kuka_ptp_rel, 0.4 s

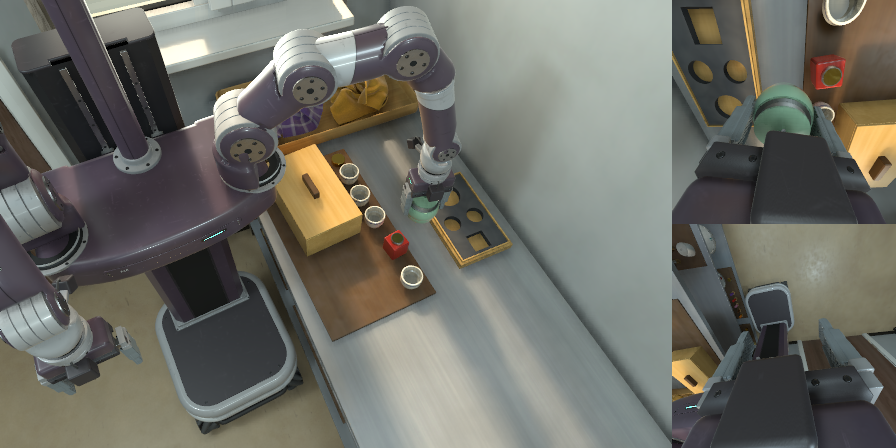R joints -4 -8 31 125 0 33 4, 305 -170 312, 0 0 -100, 0 -100 0, 94. L joints 72 43 24 96 1 17 -88, 177 553 125, 1 -1 -100, -25 -97 0, 78. Torso joints 810. Base. Camera 663 34 1107, -46 27 -85, 46 88 3

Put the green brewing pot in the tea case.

R: PTP_REL {A1 0.08, A2 -0.01, A3 0.00, A4 0.01, A5 0.03, A6 0.00, A7 -0.11}
L: PTP_REL {A1 6.99, A2 12.95, A3 -7.66, A4 -18.40, A5 0.56, A6 13.22, A7 -4.07}
L: GRIP(67.6)
